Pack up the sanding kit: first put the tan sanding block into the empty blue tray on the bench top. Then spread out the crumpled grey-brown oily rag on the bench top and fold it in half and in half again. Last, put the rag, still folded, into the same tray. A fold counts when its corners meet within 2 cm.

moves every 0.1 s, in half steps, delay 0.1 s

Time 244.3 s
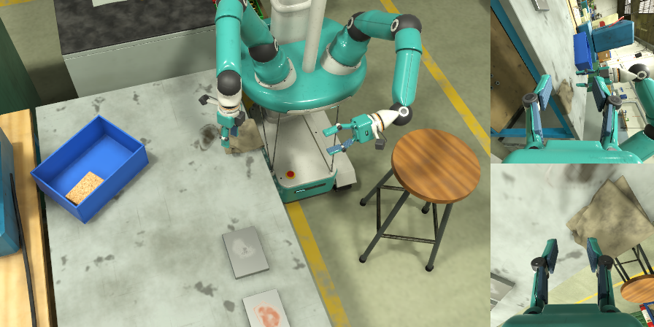C556 R489821490500600492551507586043e490750565 L565805474407517467473408528060e629771561

R512502497503528499493
R512504499503530499500
R512508499501530498500
R511510501502530496500
R511510501502530496496
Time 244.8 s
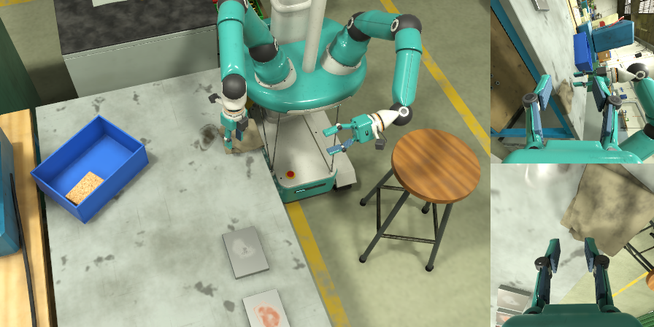C556 R492823489499600494572505569036e491750563 L565805474407517467473408528060e629771561

R512512499501530498500
R512514499503530499500
R510514498503530499500
R508514497501530498500
R509514500499526497500
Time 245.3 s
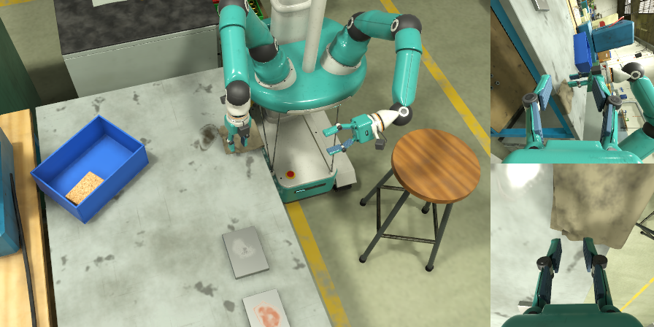C556 R495828488499600497589502546032e492751560 L565805474407517467473408528060e629771561

R509516500501522498503
R507512499501518498500
R505508498501512498500
hold
R499498502498502499494
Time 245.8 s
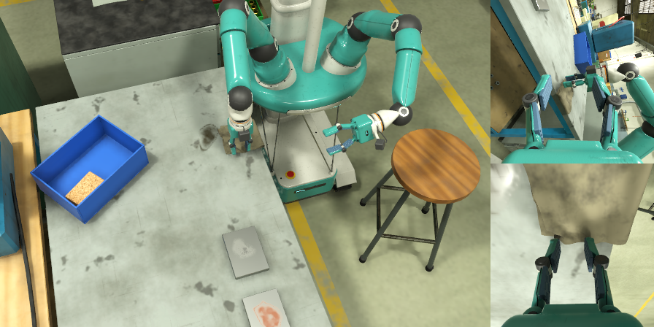C556 R498832488501600497596500530035e492752558 L565805474407517467473408528060e629771561

hold
R499496502500500500500
hold
hold
R499502502
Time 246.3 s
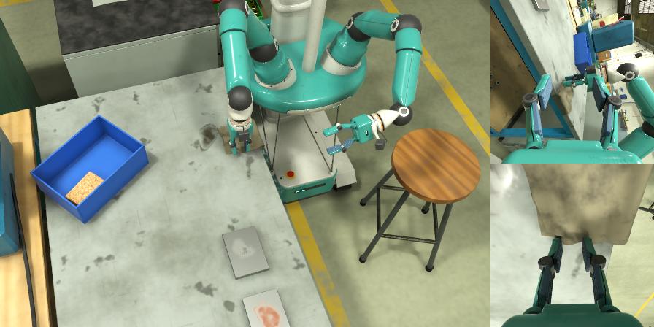C556 R497832488501600497596500529029e492752558 L565805474407517467473408528060e629771561

R498506504
R498508504
R499508502
hold
R499498502
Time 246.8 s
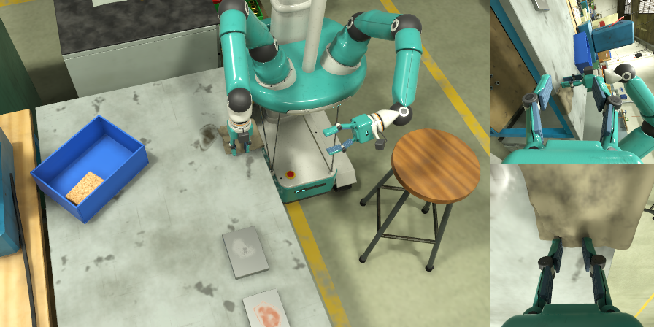C556 R497835488501600497596500529029e492753558 L565805474407517467473408528060e629771561

hold
hold
hold
R499498502
R499500502
R500502500
R500502500
hold
hold
hold
R499502502
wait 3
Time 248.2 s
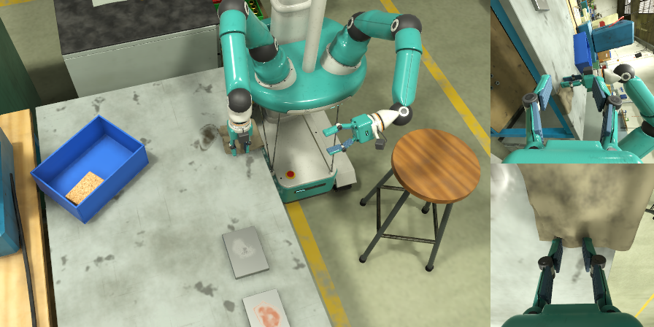C556 R497835488501600497596500529029e492753558 L565805474407517467473408528060e629771561

R500502500500500500504
hold
R497502501500500500508
R496502500
R494502499500500500507
R494500499
R496500500
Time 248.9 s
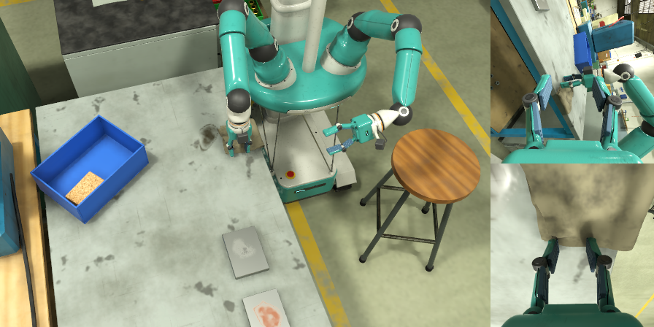C556 R496835488501600497596500529041e491753558 L565805474407517467473408528060e629771561

R496502500
hold
hold
hold
R500496500
R502492501
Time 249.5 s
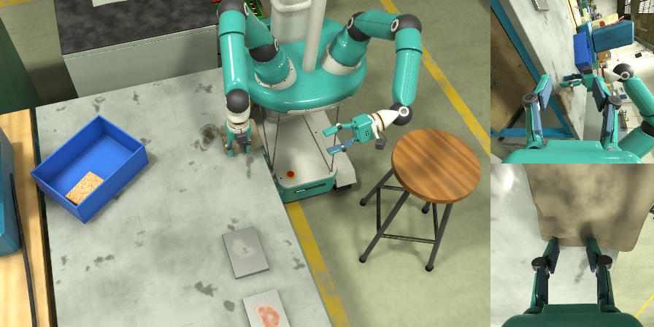C556 R496835488501600497596500529042e491753558 L565805474407517467473408528060e629771561

R499486502
R498476504
R498468504
R498464504
R498468508
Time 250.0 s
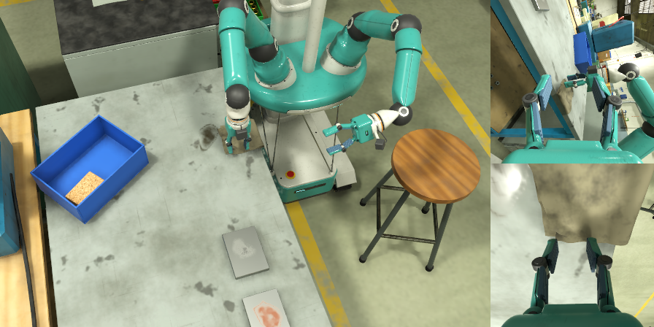C556 R496830489501600497596500529042e492752559 L565805474407517467473408528060e629771561

R497474512
R498484508
hold
hold
hold
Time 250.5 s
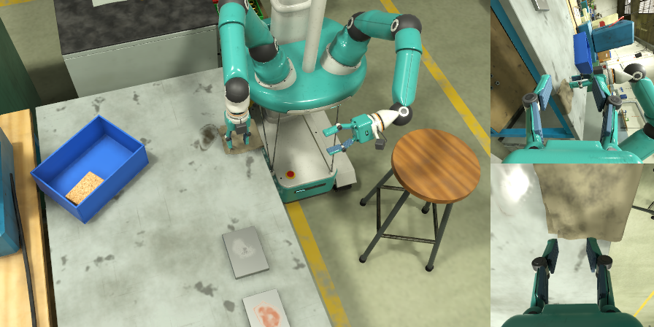C556 R495826490501600497596500529042e492751562 L565805474407517467473408528060e629771561

R496496503500508500500
R496496505500518500505
R495496506500528500500
R492494507502534501500
R492494507502534501500
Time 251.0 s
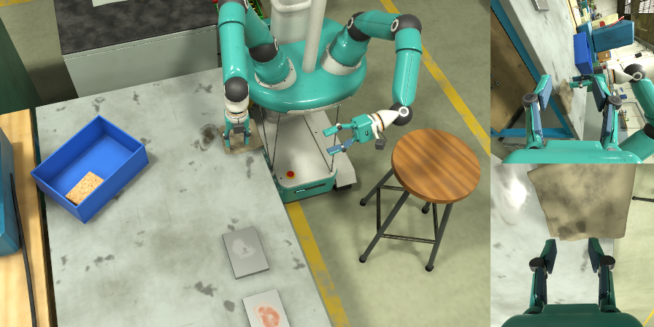C556 R494826491500600497599500513047e491751562 L565805474407517467473408528060e629771561

R492496507500534500500
R492498507500536500500
R490496506502536501500
R491496505502534501500
R493496506500534500505
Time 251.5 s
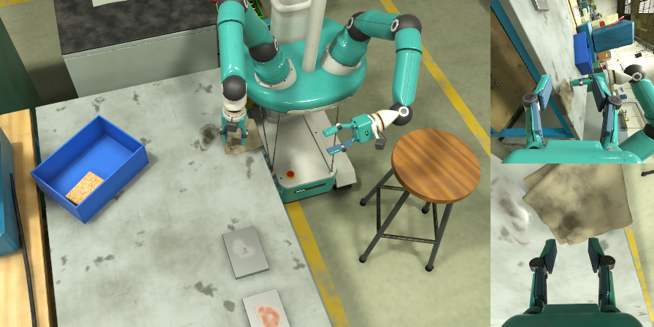C556 R492826492499600498598501479047e491750563 L565805474407517467473408528060e629771561

R492496507500536500500
R490496506500536500503
R491496505502534501500
R493496506502534501500
R493498506500536500500
